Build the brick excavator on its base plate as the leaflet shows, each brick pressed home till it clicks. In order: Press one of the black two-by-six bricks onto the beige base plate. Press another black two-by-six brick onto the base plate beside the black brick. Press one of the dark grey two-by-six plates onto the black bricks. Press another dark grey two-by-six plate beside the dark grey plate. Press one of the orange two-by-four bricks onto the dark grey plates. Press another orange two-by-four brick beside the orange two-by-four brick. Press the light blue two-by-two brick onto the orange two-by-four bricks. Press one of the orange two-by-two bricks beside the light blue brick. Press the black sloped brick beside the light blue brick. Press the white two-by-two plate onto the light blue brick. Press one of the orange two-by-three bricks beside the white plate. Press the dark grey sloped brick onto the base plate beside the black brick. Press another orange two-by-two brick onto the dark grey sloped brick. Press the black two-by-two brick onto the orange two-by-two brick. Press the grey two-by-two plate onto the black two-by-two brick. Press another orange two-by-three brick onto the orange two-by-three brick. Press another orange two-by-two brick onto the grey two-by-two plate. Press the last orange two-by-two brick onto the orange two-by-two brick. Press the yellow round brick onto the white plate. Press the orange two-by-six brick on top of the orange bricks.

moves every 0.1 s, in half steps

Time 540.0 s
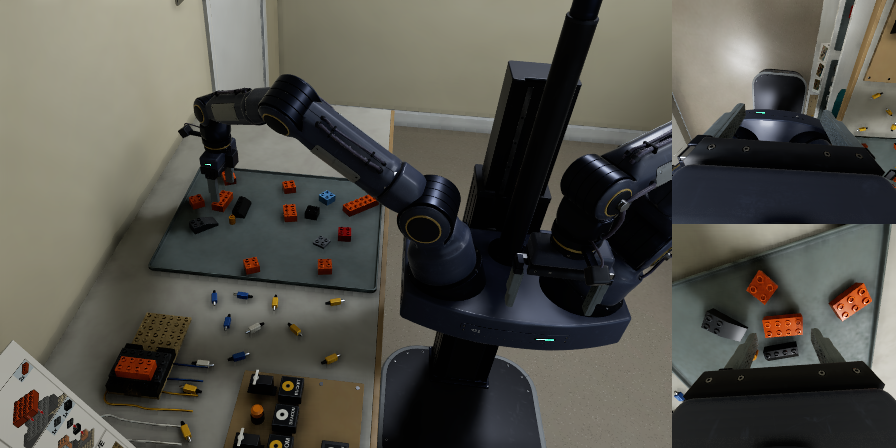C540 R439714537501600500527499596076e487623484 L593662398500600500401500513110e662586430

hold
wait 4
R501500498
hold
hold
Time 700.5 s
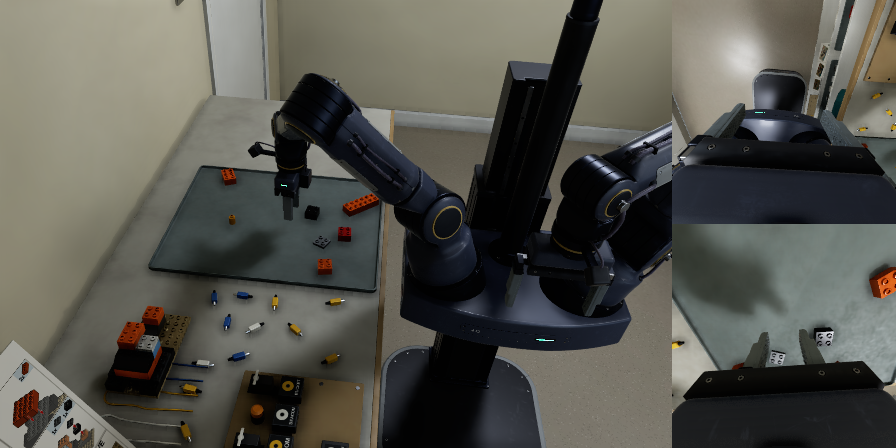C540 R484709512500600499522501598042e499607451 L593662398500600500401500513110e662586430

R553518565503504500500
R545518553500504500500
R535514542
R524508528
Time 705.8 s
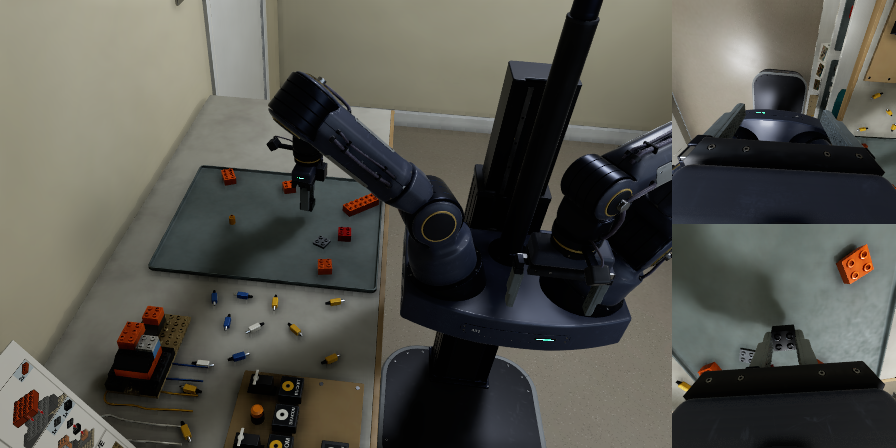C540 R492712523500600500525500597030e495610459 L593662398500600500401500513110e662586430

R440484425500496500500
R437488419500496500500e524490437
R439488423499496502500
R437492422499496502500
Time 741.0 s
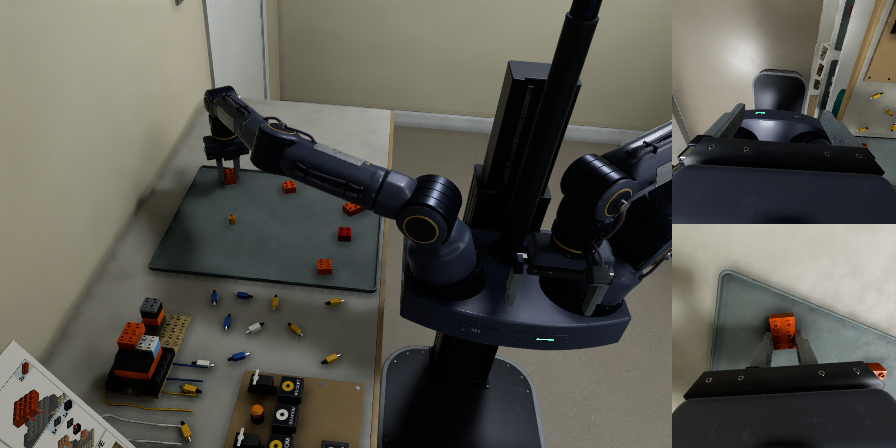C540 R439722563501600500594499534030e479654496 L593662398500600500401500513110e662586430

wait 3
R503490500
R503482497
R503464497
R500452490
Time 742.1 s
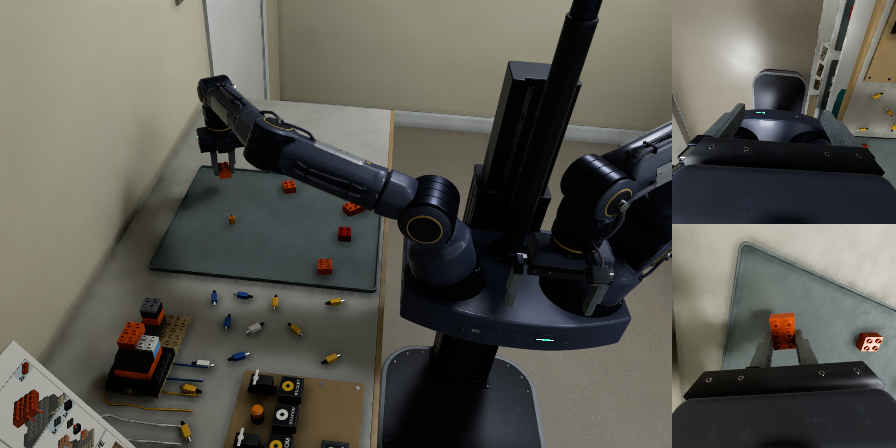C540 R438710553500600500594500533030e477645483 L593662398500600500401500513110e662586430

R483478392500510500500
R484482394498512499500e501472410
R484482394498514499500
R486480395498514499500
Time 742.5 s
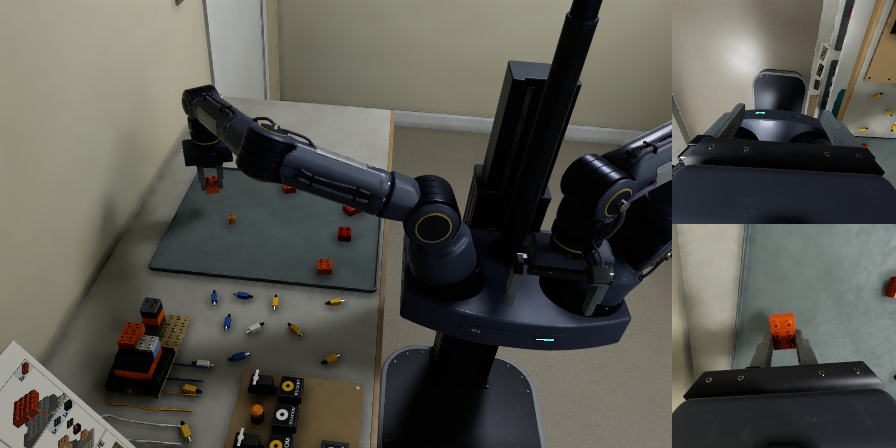C540 R434706531500600500597500526030e477637463 L593662398500600500401500513110e662586430

R486480398500512500500
R484480396500512500500e518480424
R486484398500514500500
R489484395498514499500
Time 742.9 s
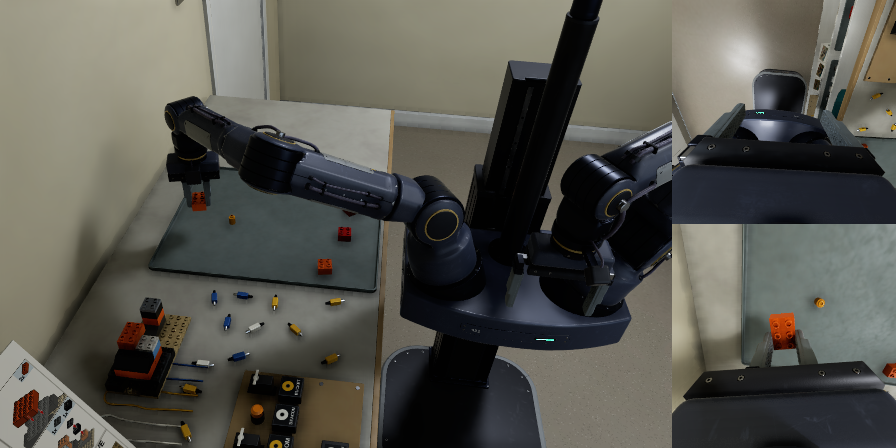C540 R430702509500600500599500516030e481632447 L593662398500600500401500513110e662586430

R489478395498512499500e527484436
R487476393500512500500
R489480395500514500500
R489484395499514502500e529496446
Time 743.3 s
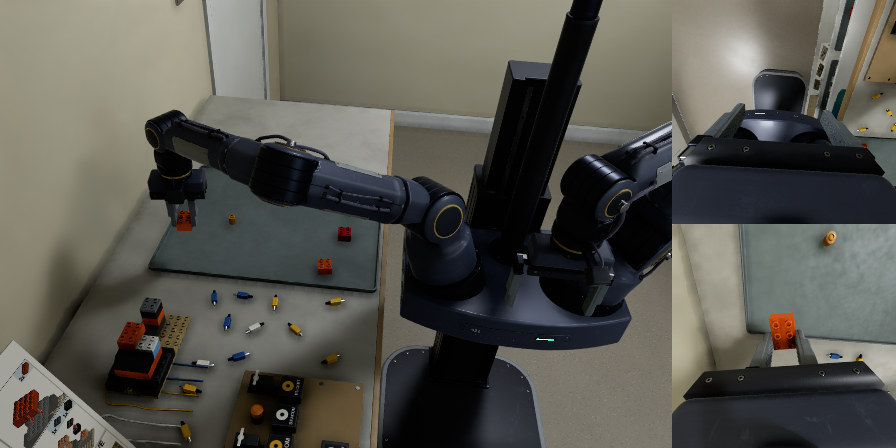C540 R427698483500600500600500505030e488628434 L593662398500600500401500513110e662586430

R486484395499512502500
R483484392498512499500
R484480394498514499500
R484480396500514500500e519508461
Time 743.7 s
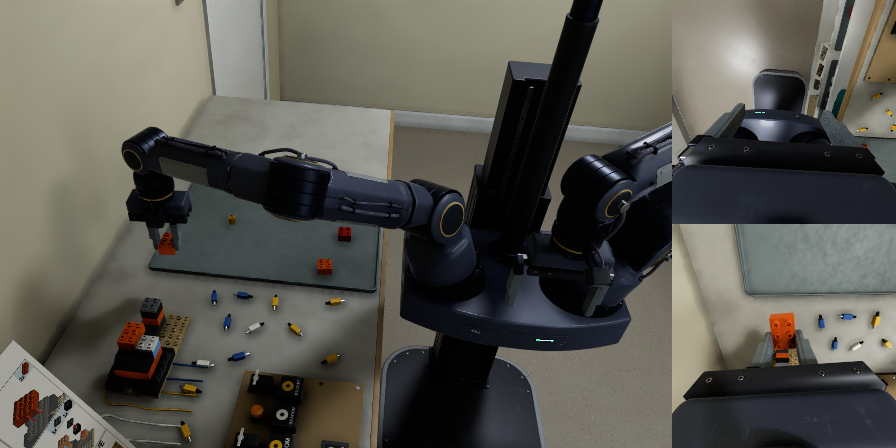C540 R423695460500600500600500495030e493628425 L593662398500600500401500513110e662586430

R486482395499512502500
R486488395499508502500
R486494398e509520474
R488498399500502500500
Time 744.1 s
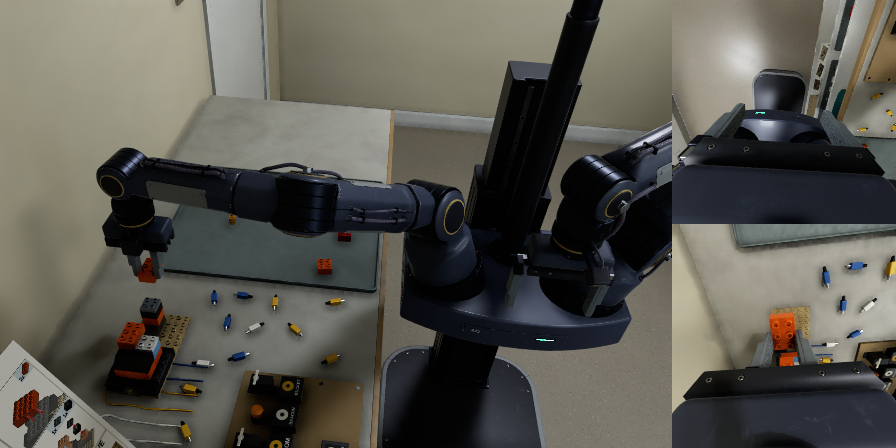C540 R420692437500600500599500489030e496631418 L593662398500600500401500513110e662586430

R488500402
R489502413
R493508430
R497512451
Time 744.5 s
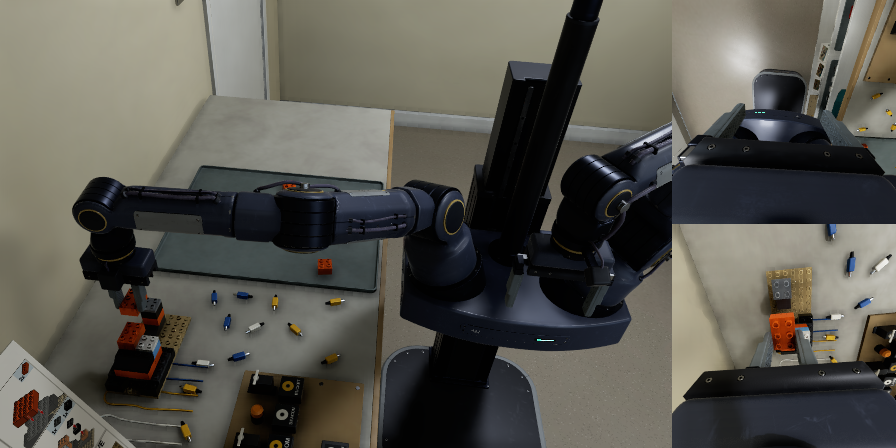C540 R418693420500600500599500488030e496635415 L593662398500600500401500513110e662586430

R500514472
R500512490
R500508500
R500506503
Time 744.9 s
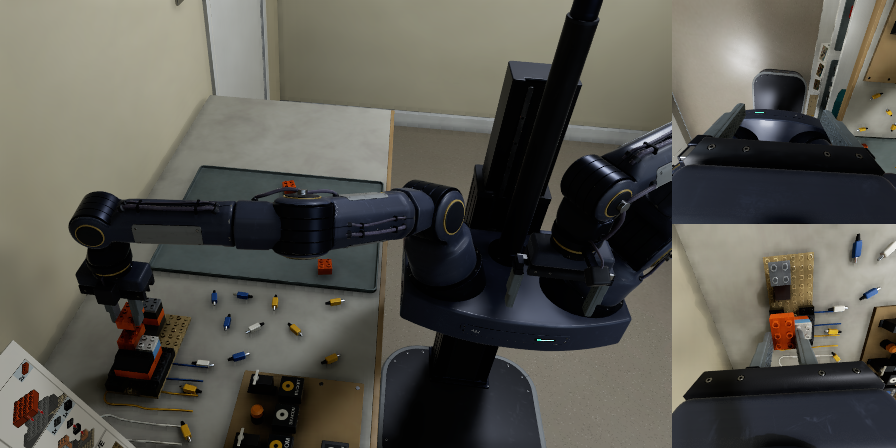C540 R417696414500600500599500488030e496637414 L593662398500600500401500513110e662586430

hold
hold
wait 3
R502496504
hold
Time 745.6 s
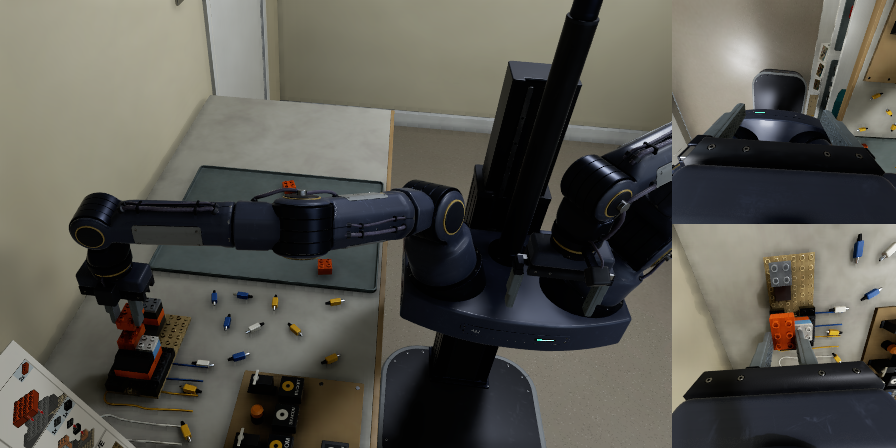C540 R417697415500600500599500488030e495637414 L593662398500600500401500513110e662586430

hold
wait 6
R504500501
R504504501
R504504501
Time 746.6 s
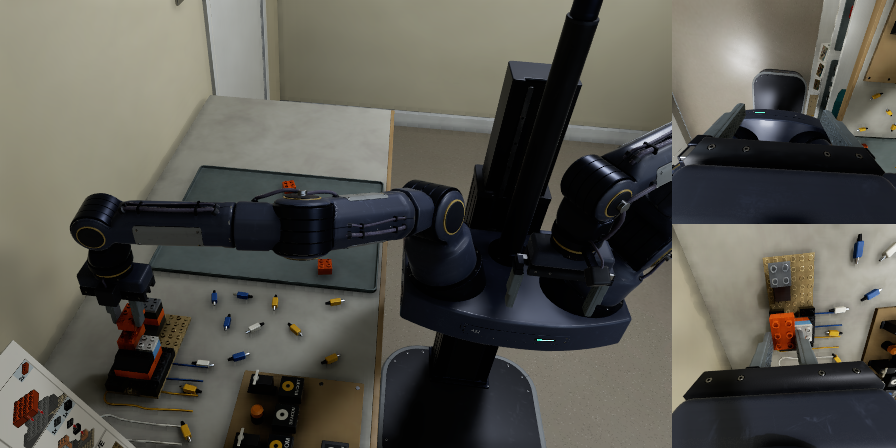C540 R417698415500600500599500488030e496637414 L593662398500600500401500513110e662586430

R504506501500502500500e501510493
R504506501
R503506500
R502504501
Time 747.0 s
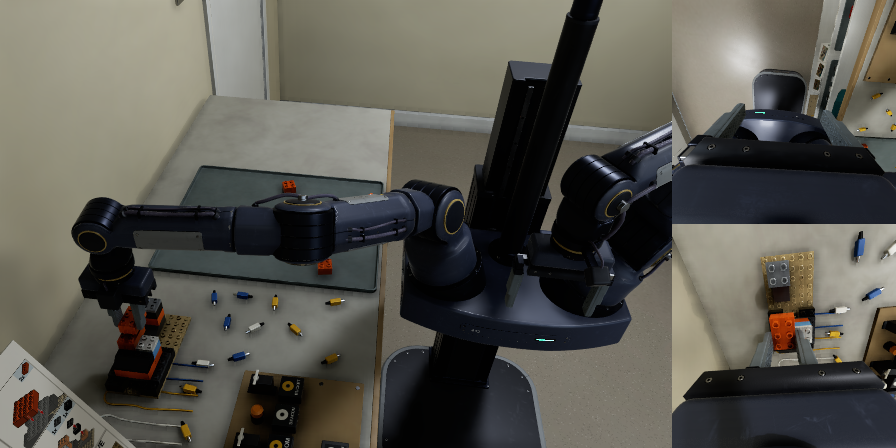C540 R417699415500600500599500487030e496639413 L593662398500600500401500513110e662586430

R502504501
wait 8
R503500500
R503506500
R502510501
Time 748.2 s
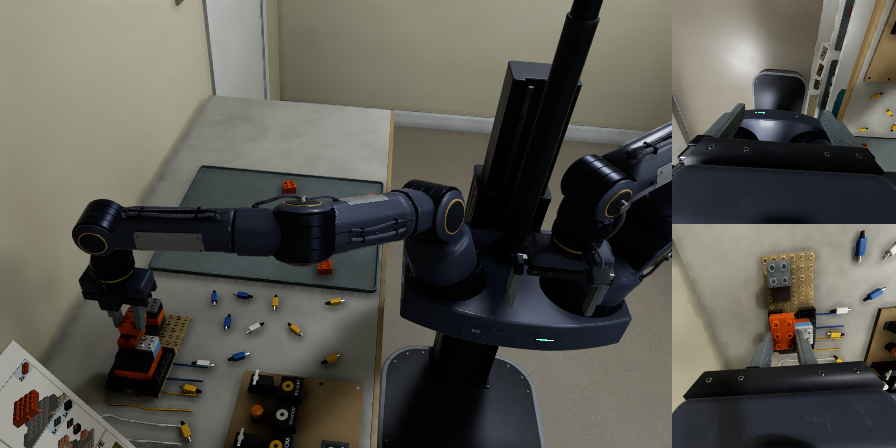C540 R417700415500600500599500488030e496639412 L593662398500600500401500513110e662586430

R502512501
R502514501
R503512500
R503512500
R503514500
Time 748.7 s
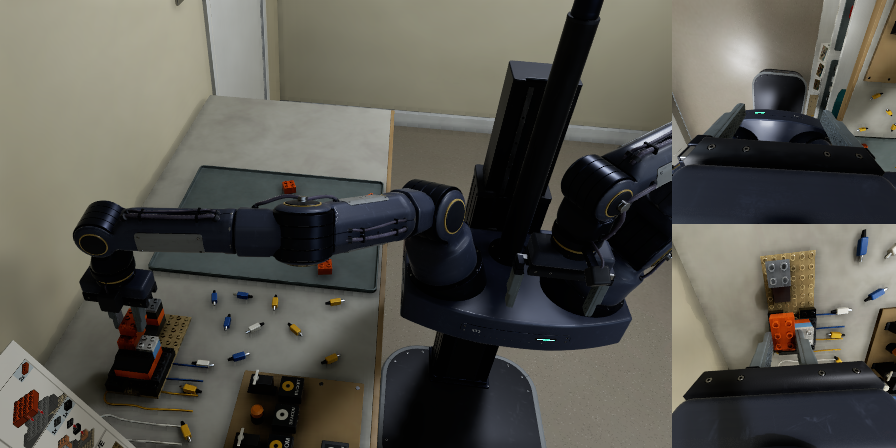C540 R417701415500600500599500488030e496639412 L593662398500600500401500513110e662586430

hold
hold
R502516501
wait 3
R503512500
R503508500
R503504500
R502500501
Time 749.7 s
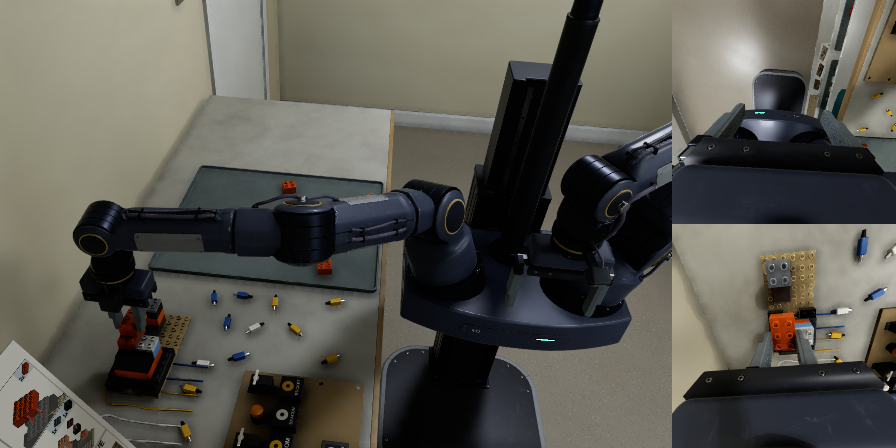C540 R417701415500600500599500488030e496639412 L593662398500600500401500513110e662586430

hold
R503498503
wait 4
R503498503500500500514
R503498503500500500511
hold
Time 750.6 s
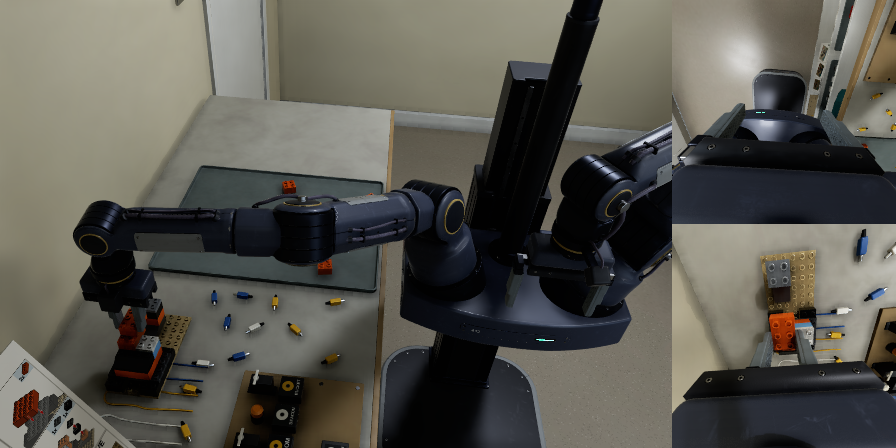C540 R417701415500600500599500488030e496639412 L593662398500600500401500513110e662586430

hold
R502498501
hold
hold
hold
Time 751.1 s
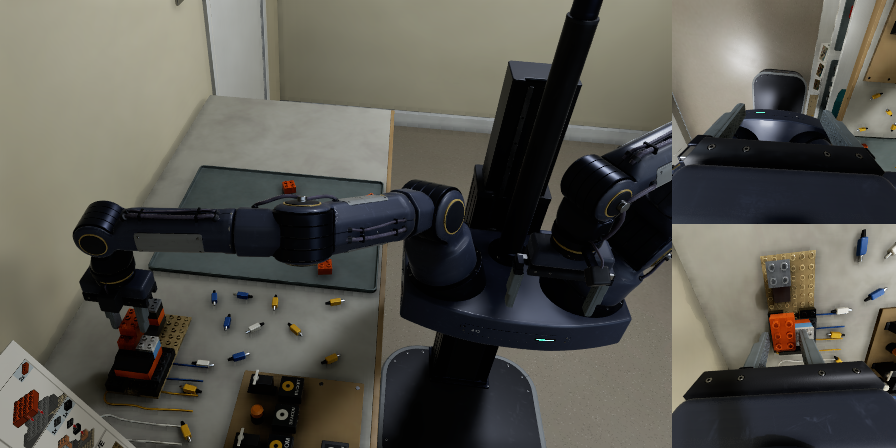C540 R417701415500600500599500487041e496639412 L593662398500600500401500513110e662586430

R503490503
R503480503
R503464505
R507454511
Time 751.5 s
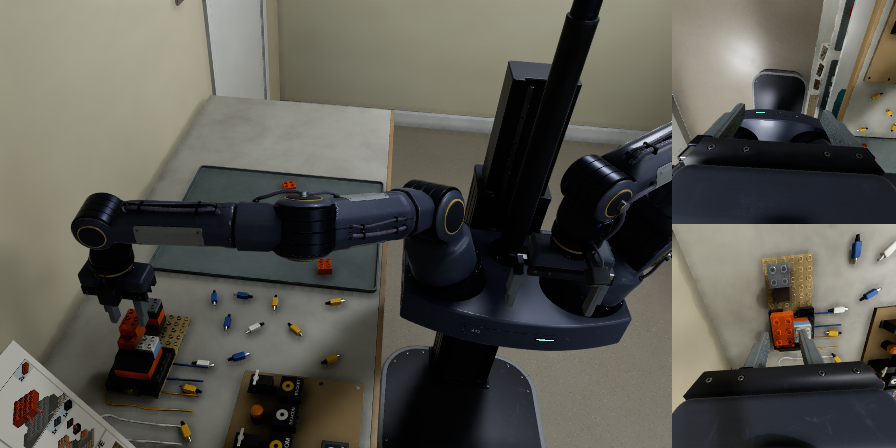C540 R418696415500600500599500487041e496637413 L593662398500600500401500513110e662586430

R516464537
R529484565
R538500589e521470497
R545508597
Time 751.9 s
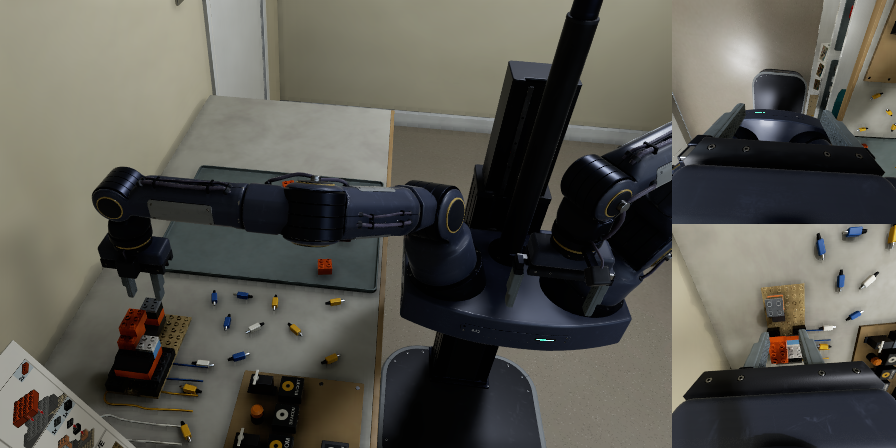C540 R423693429500600500599500487041e500630413 L593662398500600500401500513110e662586430

R546510601
R550510606500498500500e510474510
R546510601500496500500
R545510599501494498500
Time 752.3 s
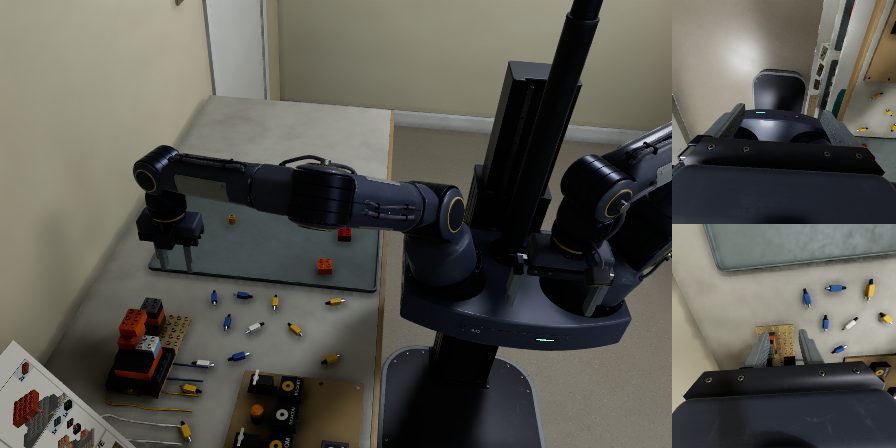C540 R433696451500600499599500490041e502624416 L593662398500600500401500513110e662586430

R543508598501492498500
R543508598500490500504e491484529
R546512598500490500500
R548514596500490500500
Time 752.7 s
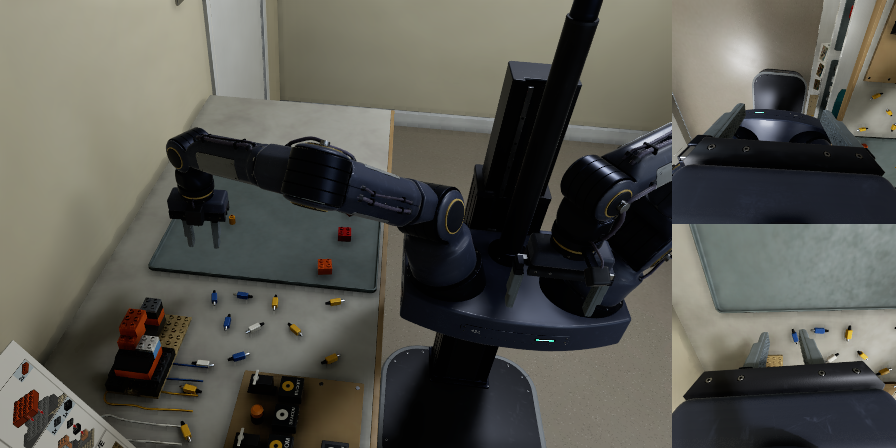C540 R442699471500600499600500497045e501620422 L593662398500600500401500513110e662587430

R549514598500488500500
R549514600501488498497e478490542
R549510600501490498500
R551510605502490501500
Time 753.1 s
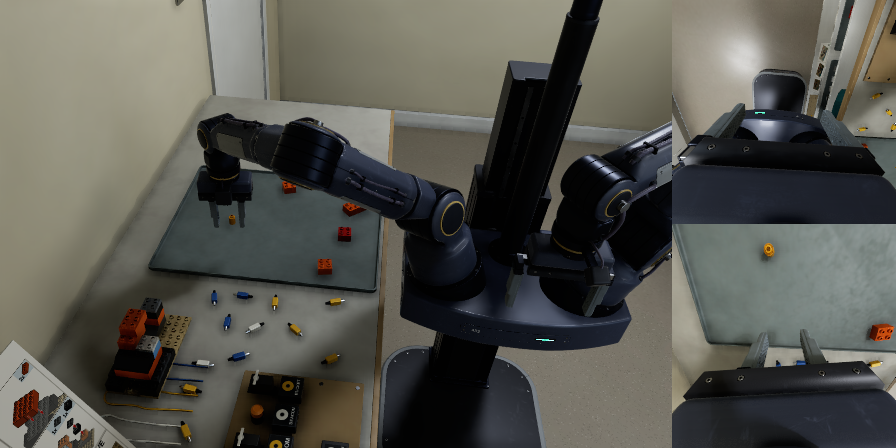C540 R452702492501600499600499505045e497617432 L593662398500600500401500513110e662586430

R552510603502490501508e476498558
R552512603500490500500
R548512602500490500500
R544512604500490500500e468516570
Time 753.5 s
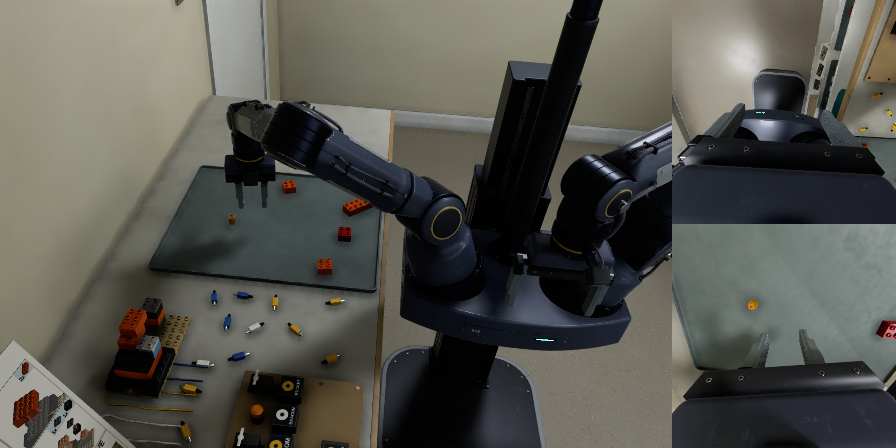C540 R463705514500600499599500513043e492616445 L593662398500600500401500513110e662586430

R544512604500490500500
R540512596500490500500
R542510597502490501500
R542512597503490500500e476532573
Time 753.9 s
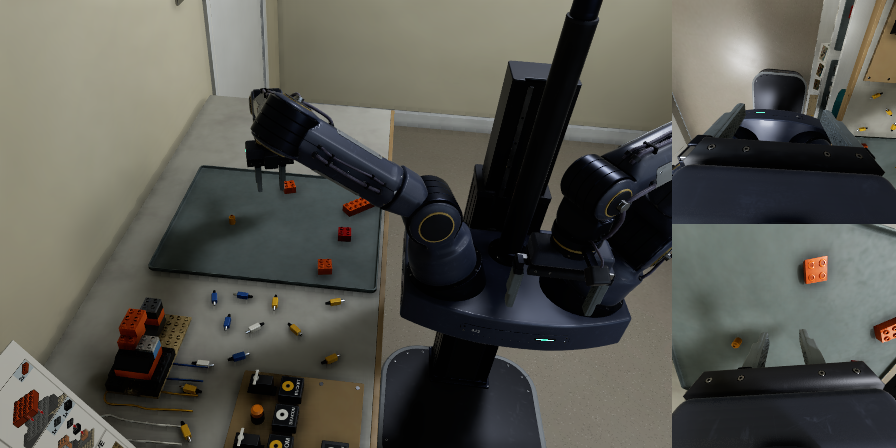C540 R470707532500600499598500519043e486621461 L593662398500600500401500513110e662586430

R540518593501490498500
R538524583500490500500
R532522568
R523518550502496501500
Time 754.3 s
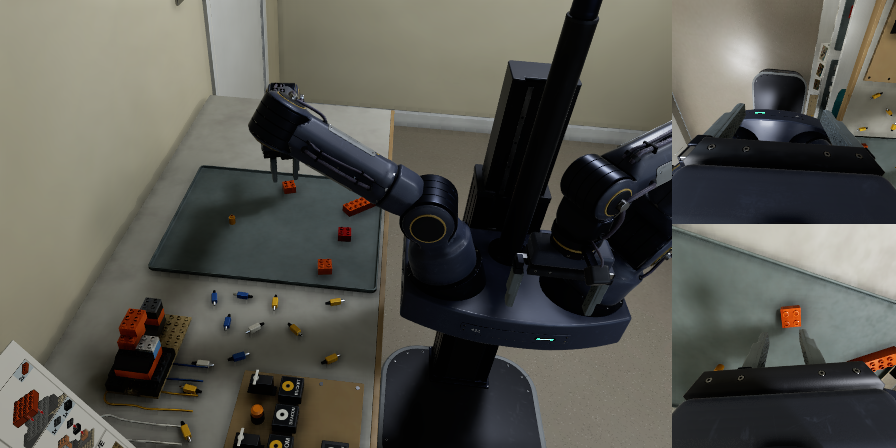C540 R478712551500600499597500525043e482628477 L593662398500600500401500513110e662586430

R516512534
R512506520
R508500509500500500500
hold
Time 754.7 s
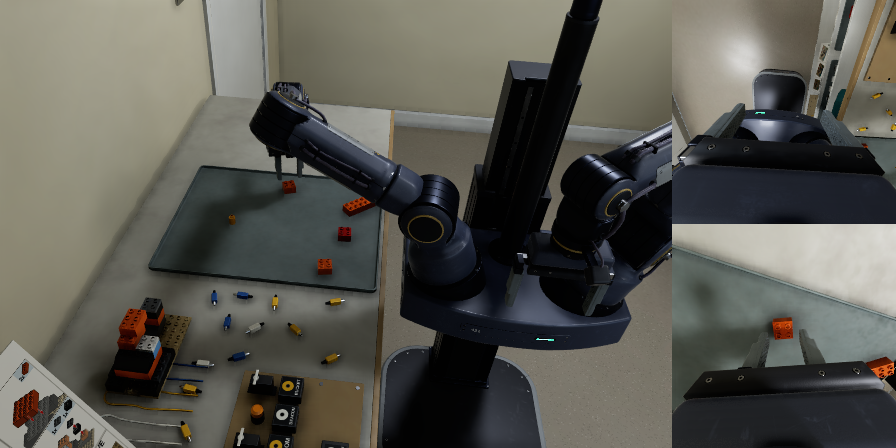C540 R480714555500600499596500526043e482630481 L593662398500600500401500513110e662586430

hold
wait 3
R500500497
hold
hold
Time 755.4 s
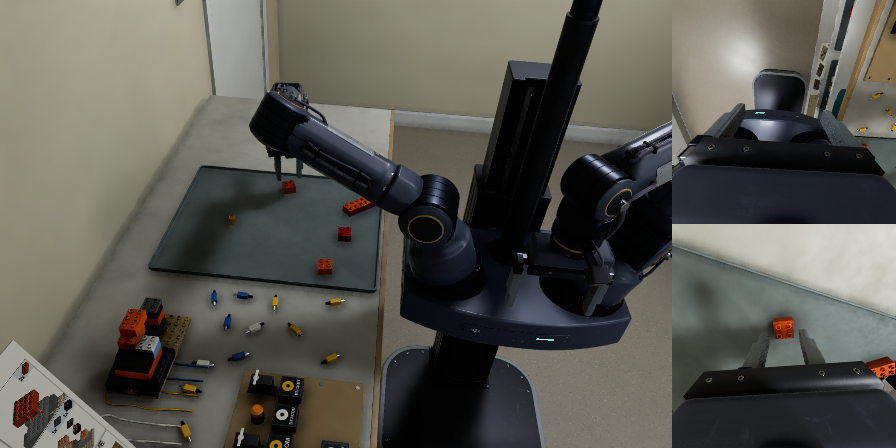C540 R480714555500600499596500526043e482630481 L593662398500600500401500513110e662586430

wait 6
R502500501
R502504501
R503510500
R503516500
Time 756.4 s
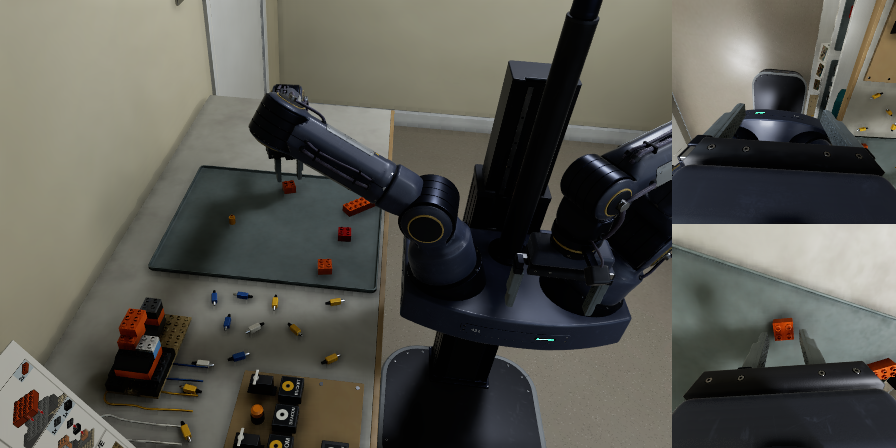C540 R480716555501600499596500526043e482631481 L593662398500600500401500513110e662586430

R503522500e492518501
R502526501
R502524501
R502518501
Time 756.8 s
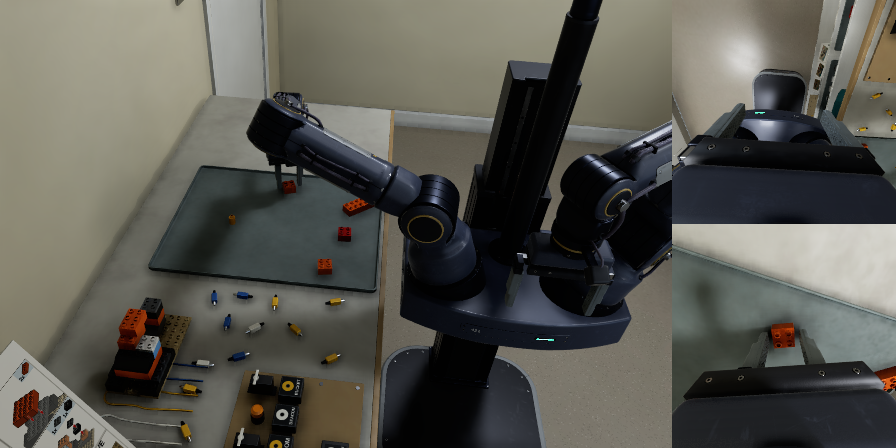C540 R480721555501600499596500526043e480634482 L593662398500600500401500513110e662586430

R503510500
R503506500
hold
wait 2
R500500500500500500460
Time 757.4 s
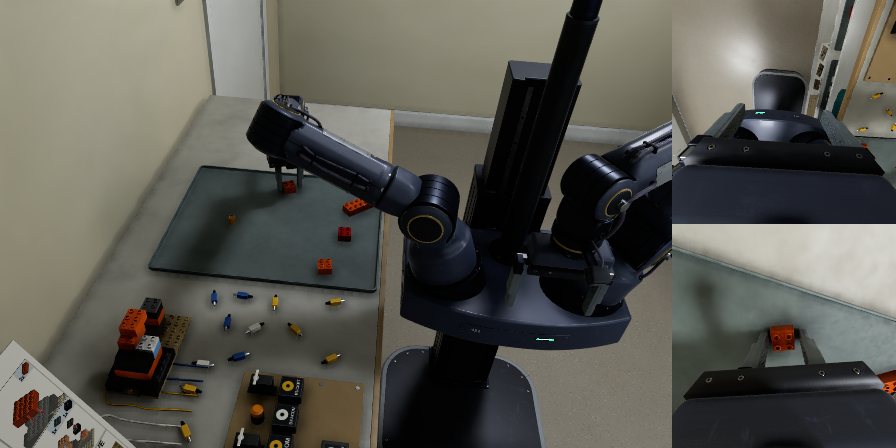C540 R480722555501600499596500526043e480635483 L593662398500600500401500513110e662586430

R500500500500500500460
R503498500500500500460
R503498500502500501463
hold
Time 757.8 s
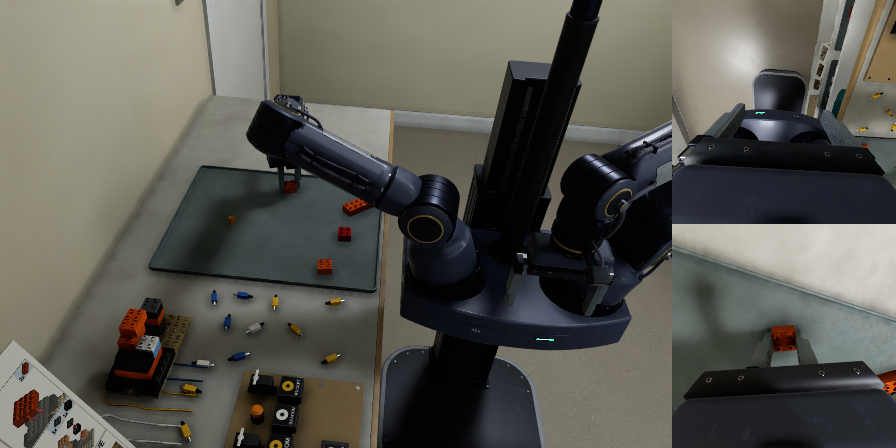C540 R480722555500600500596500526030e480635482 L593662398500600500401500513110e662586430

hold
hold
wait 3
R500490500
R501480498
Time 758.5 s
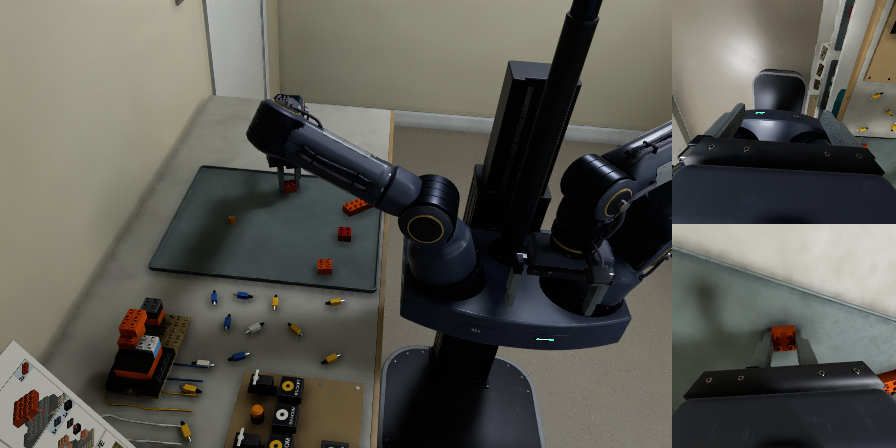C540 R480722555500600500596500526030e480635482 L593662398500600500401500513110e662586430

R501464498
R499452494
R486452473
R474458447
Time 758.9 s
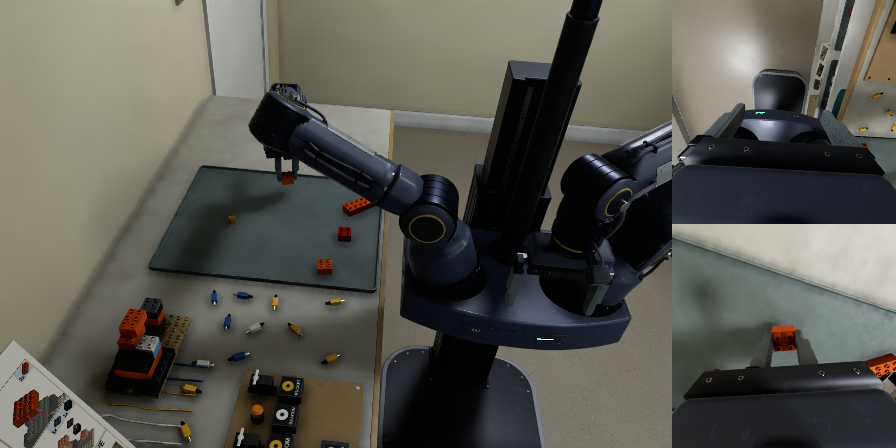C540 R478712551500600500596500526030e482629479 L593662398500600500401500513110e662586430

R462470424498504499500e506472430
R457482410498508499500
R457488407500510500500
R456486409500510500500
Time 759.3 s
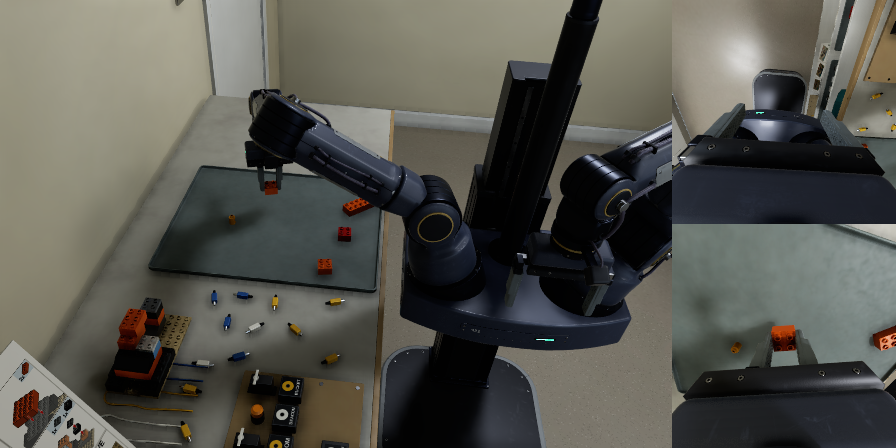C540 R469708532500600500598500521030e485622463 L593662398500600500401500513110e662586430

R457484410498512499500e517482429
R456482409500512500500
R456484406500512500500
R455486403499512502500e522492435
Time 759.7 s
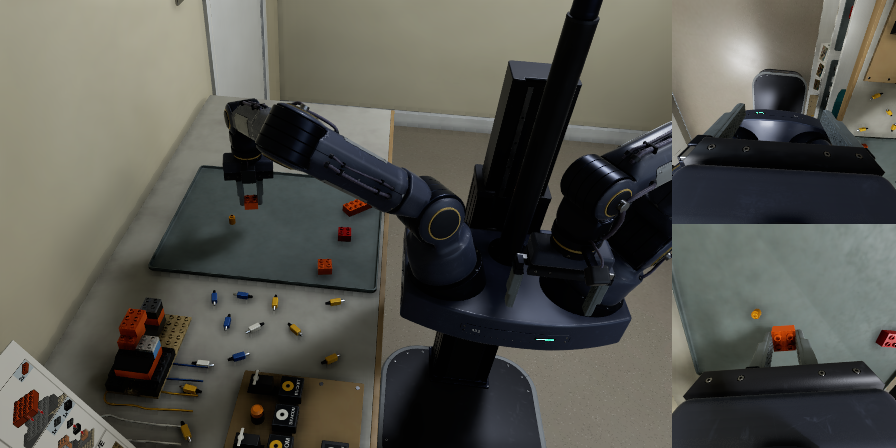C540 R459705513501600500599499512030e489618448 L593662398500600500401500513110e662586430

R454486405497512500500
R451486405498510499500
R451484405500510500500
R453482406499512502500e519508448
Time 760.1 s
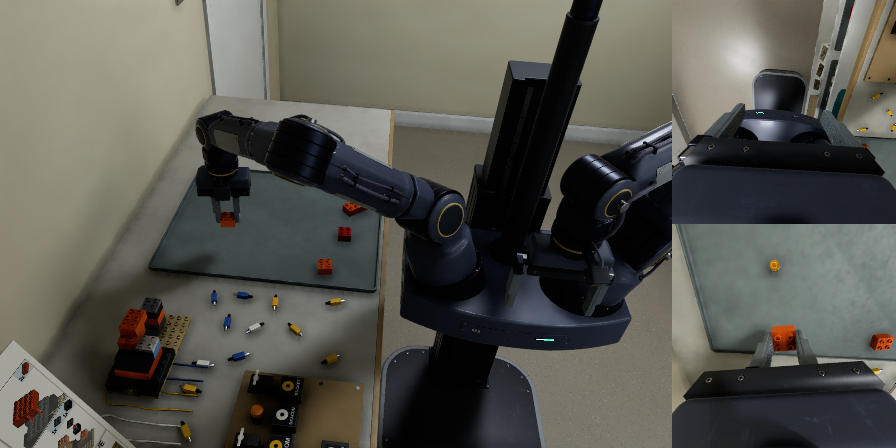C540 R450703495501600500600499505030e494618436 L593662398500600500401500513110e662586430

R454484408499512502500
R456486409500512500500
R455484411500512500500
R455484411499512502500e508518465
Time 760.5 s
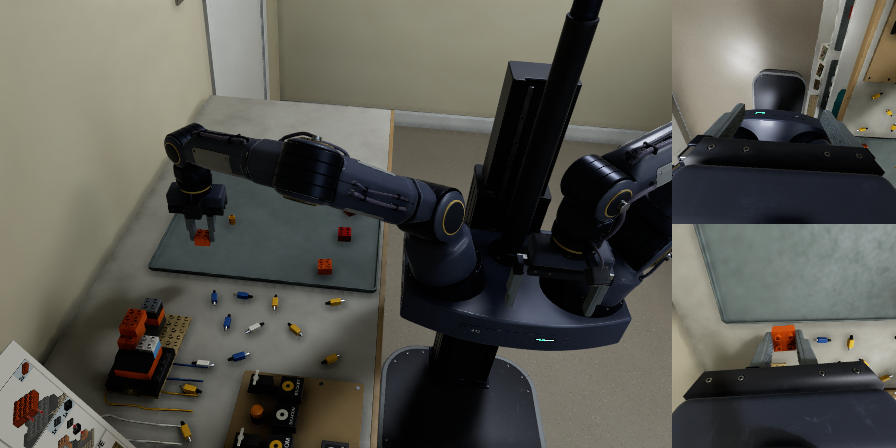C540 R438699473501600500600499495030e497620426 L593662398500600500401500513110e662586430

R456488406499510502500
R455494403500508500500
R454498402498506499500
R454502408497504500500e491534480
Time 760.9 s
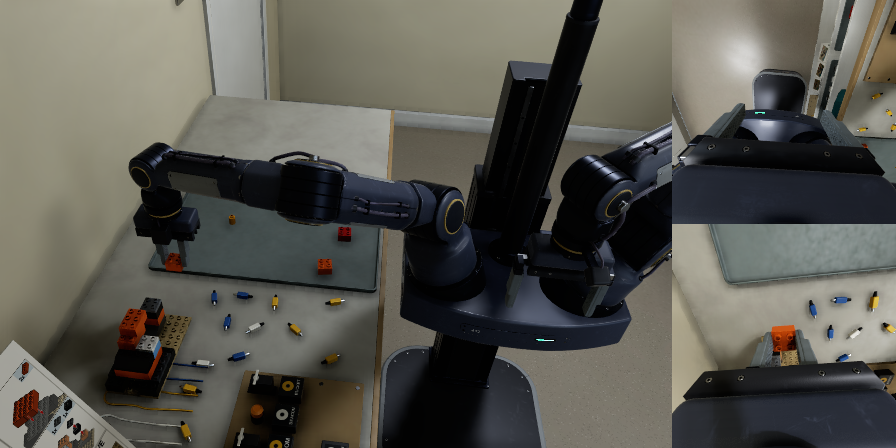C540 R429698454501600500599499489030e498625420 L593662398500600500401500513110e662586430

R455502416
R462504427
R470506439
R479510454
